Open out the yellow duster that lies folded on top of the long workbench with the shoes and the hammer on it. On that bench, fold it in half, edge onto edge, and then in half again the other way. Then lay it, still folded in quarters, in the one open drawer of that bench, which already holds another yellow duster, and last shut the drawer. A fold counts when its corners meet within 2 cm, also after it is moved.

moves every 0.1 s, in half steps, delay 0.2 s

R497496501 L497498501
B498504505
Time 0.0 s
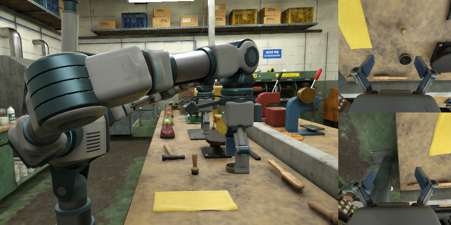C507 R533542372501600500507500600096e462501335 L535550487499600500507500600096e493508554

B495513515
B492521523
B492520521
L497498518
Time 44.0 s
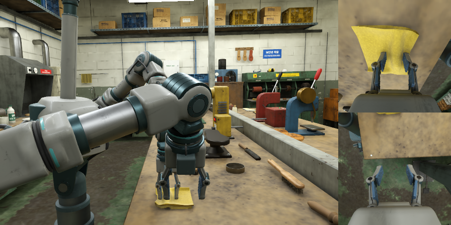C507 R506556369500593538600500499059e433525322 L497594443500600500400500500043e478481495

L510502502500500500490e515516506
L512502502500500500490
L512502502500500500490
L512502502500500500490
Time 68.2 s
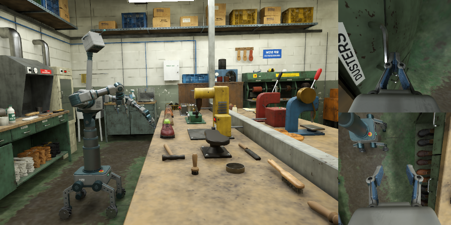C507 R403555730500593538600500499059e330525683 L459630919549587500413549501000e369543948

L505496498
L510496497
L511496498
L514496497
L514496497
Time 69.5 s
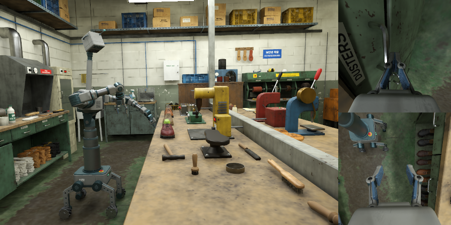C507 R403555730500593538600500499059e330525683 L463630919550587500413550501000e371544946

L500498500500500500500
L501498498
hold
hold
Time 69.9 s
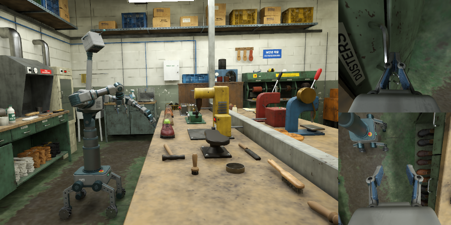C507 R403556730500593538600500499059e330525683 L463631919549587500413549501000e371544946

hold
hold
L479494499501500498500
L456492498501500498520
L428486503
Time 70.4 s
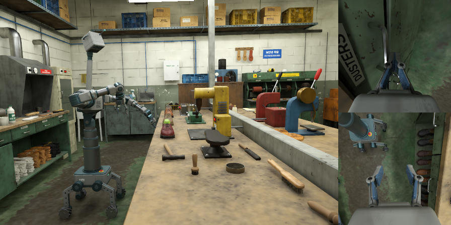C507 R403555730500593538600500499059e330525683 L463631919549587500413549501000e371544946

L413476504500500500540
L409466504500500500531e436480545
L415458505500500500527
L430458504
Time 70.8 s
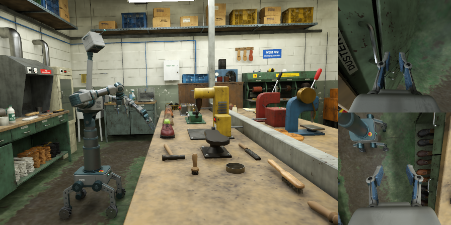C507 R403556730500593538600500499059e330525683 L452629919550587500413550501023e361542954

L450464503
L474480501
hold
hold
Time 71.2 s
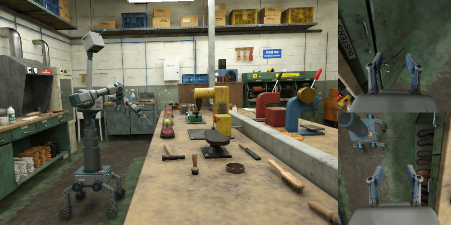C507 R403555730500593538600500499059e330525683 L434620919550586500414550501060e348539961

hold
hold
L497496501
L497496503
hold
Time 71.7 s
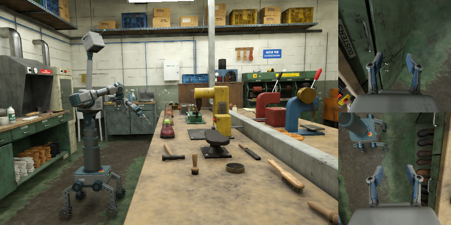C507 R403555730500593538600500499059e330525683 L434619919550587500413550501060e347539962

hold
hold
hold
hold
